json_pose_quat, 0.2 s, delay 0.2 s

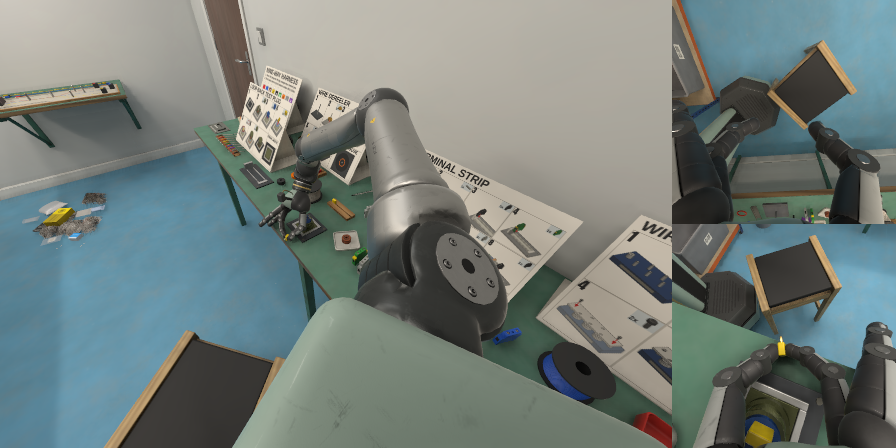R 485 -496 18, 1 64 -77, 100 -2 0, 3, tips 0 -14 145, 23 93 137, 0 7 146, -23 93 137. L 454 149 214, 0 0 -100, 82 -57 0, 57, tips 0 38 145, 23 -102 130, 0 -36 146, -23 -99 133. Base. Head -63 43. Camera 92 -75 590, 33 -65 -69, -89 -46 0
{"right": {"position": [0.485, -0.496, 0.018], "rotation": [0.240, -0.672, -0.657, -0.243], "gripper": 0.003, "thumb": [0.000, -0.014, 0.145], "index": [0.023, 0.093, 0.137], "middle": [0.000, 0.007, 0.146], "ring": [-0.023, 0.093, 0.137]}, "left": {"position": [0.454, 0.149, 0.214], "rotation": [0.001, -0.886, -0.463, 0.000], "gripper": 0.057, "thumb": [0.000, 0.038, 0.145], "index": [0.023, -0.102, 0.130], "middle": [0.000, -0.036, 0.146], "ring": [-0.023, -0.099, 0.133]}, "base": [0.000, 0.000, 0.000], "head": [-1.094, 0.756]}

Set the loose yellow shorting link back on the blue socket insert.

{"right": {"position": [0.486, -0.499, 0.025], "rotation": [0.238, -0.672, -0.657, -0.244], "gripper": 0.000, "thumb": [0.000, -0.003, 0.141], "index": [0.023, 0.085, 0.142], "middle": [0.000, -0.005, 0.141], "ring": [-0.023, 0.089, 0.140]}, "left": {"position": [0.455, 0.149, 0.214], "thumb": [0.000, 0.039, 0.144], "ring": [-0.023, -0.103, 0.129]}, "base": [0.000, 0.000, -0.001]}
